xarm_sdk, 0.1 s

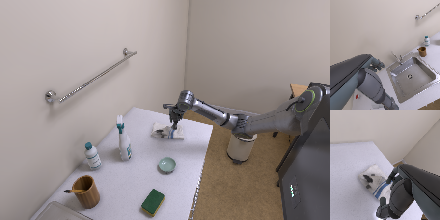R 598 -500 112, 5 19 -98, 49 -86 -14, 28, tips 20 24 128, 20 87 129, 8 52 88, -12 48 79, -25 46 71. L 443 406 612, 0 0 -100, -100 0 0, 114, tips 18 13 147, 25 -124 148, 5 -124 149, -15 -125 145, -33 -123 122. Camera 334 266 822, 30 -75 -59, -93 -37 -1
right.set_servo_cartesian([597.7, -499.8, 111.8, -171.8, -7.9, 28.8])
right.set_gripper_position(209)
right.move_thumb(19.8, 23.8, 128.4)
right.move_index(19.5, 87.4, 129.1)
right.move_middle(7.6, 51.9, 88.4)
right.move_ring(-11.6, 47.9, 78.7)
right.move_little(-25.1, 46.3, 71.0)
left.set_servo_cartesian([443.1, 405.8, 611.6, 179.9, 0.1, -90.0])
left.set_gripper_position(850)
left.move_thumb(17.9, 12.6, 147.0)
left.move_index(25.1, -124.1, 148.4)
left.move_middle(4.8, -124.5, 149.1)
left.move_ring(-14.9, -125.1, 144.7)
left.move_little(-33.4, -123.0, 122.4)

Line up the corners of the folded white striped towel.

right.set_servo_cartesian([602.6, -498.3, 105.6, -175.2, -8.2, 30.8])
right.set_gripper_position(194)
right.move_thumb(19.8, 25.3, 127.4)
right.move_index(19.5, 86.4, 129.2)
right.move_middle(7.2, 51.8, 88.2)
right.move_ring(-11.6, 48.3, 78.6)
right.move_little(-24.9, 46.3, 71.1)
left.set_servo_cartesian([443.0, 406.0, 611.6, 179.9, 0.1, -90.0])
